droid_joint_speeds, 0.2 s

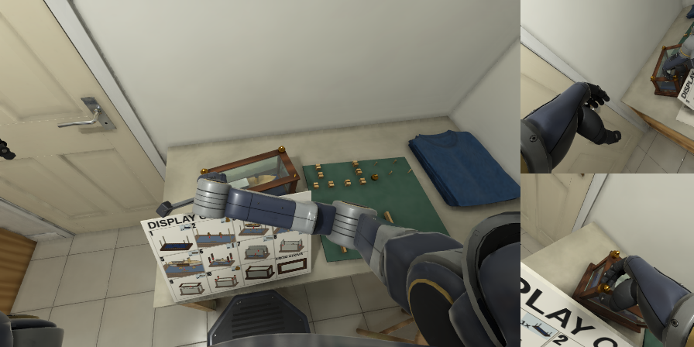R joints 1 36 -71 92 2 -86 62, 424 85 972, -1 -1 -100, 98 17 -1, 16, tips 14 30 124, 23 62 125, 6 61 126, -10 41 58, -22 41 52. L joints 94 67 -45 101 99 -94 -28, 377 412 1259, 18 -11 -98, -85 49 -21, 66, tips 15 -6 125, 21 -87 125, 4 -87 125, -12 -88 122, -27 -89 109. Torso joints 728. Base. Head -9 56. Camera 102 -9 1576, 54 -8 -83, -15 -99 0

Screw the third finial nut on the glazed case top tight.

[-0.65, 0.11, 0.44, -0.29, -0.26, -0.75, 1.03, 0.98, -0.010, -0.045, 0.017, 0.005, 0.021, 0.007, 0.001, 0.029, 0.010, 0.000, 0.000, 0.000, 0.000, 0.000, 0.000, 0.00, 0.00, 0.00, 0.01, 0.00, 0.00, 0.01, 0.31, 0.000, 0.000, 0.000, 0.000, 0.000, 0.000, 0.000, 0.000, 0.000, 0.000, 0.000, 0.000, 0.000, 0.000, 0.000, 0.001, 0.000, 0.000, 0.00, 0.00, 0.00]
